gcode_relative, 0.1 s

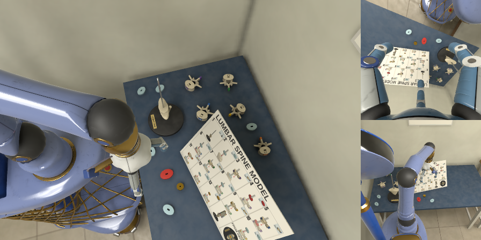R 379 -163 405, -1 1 -100, 18 98 0, 124, tips 0 -70 147, 61 35 147, -61 35 147. Base. Camera 457 -347 1001, 8 41 -91, 97 -25 -3

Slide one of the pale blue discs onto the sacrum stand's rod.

G91 G1 X2.0 Y-7.6 Z-25.5 A0.1 B0.1 C-2.9 S108.3
M100 (thumb) 0.0 1.7 0.0
M100 (index) -3.0 -1.7 -0.1
M100 (middle) 3.0 -1.7 -0.1
